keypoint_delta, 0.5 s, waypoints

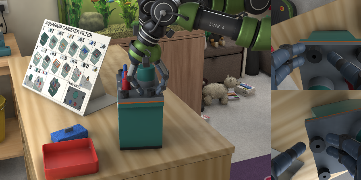R 27 460 1234, -6 99 -13, -3 -13 -99, 31, tips 0 -24 145, 12 24 146, -12 24 146. L 34 462 1056, 12 99 4, -99 12 8, 34, tips 0 26 146, 12 -25 147, -12 -25 147. Base. Camera 672, -1 40 92, 100 2 0

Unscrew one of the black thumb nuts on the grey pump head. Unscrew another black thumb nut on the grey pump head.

R498500500499499491501501509t500504501i500493501m500496500 L500500500511499499489501501t500495500i500505500m500506500 B500500500
